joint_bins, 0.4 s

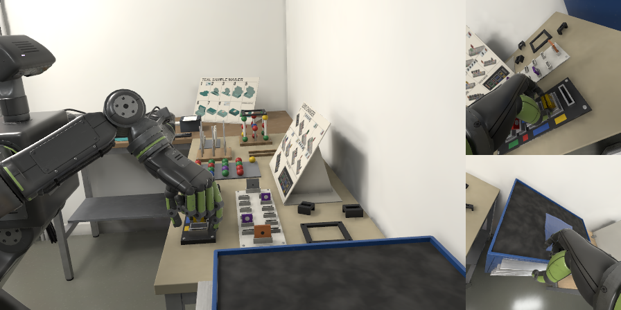R joints 105 72 -80 104 -109 89 -130, 492 -400 241, 0 1 -100, 93 -36 0, 36, tips 15 12 124, 15 81 125, 7 44 74, -10 40 66, -21 39 60. L joints 84 27 -92 116 46 -88 90, 459 37 50, 0 0 -100, -100 1 0, 14, tips 15 -27 124, 15 -66 125, 7 -44 63, -10 -42 56, -22 -41 51. Torso joints 381. Base. Camera 557 -1056 558, 1 96 -29, 100 -3 -6

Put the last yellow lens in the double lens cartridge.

128 128 128 128 128 128 128 95 128 128 128 128 128 128 128 128 128 128 128 128 128 128 128 128 128 128 128 127 129 128 60 127 145 131 126 112 131 128 128 129 128 128 128 128 128 128 128 128 128 128
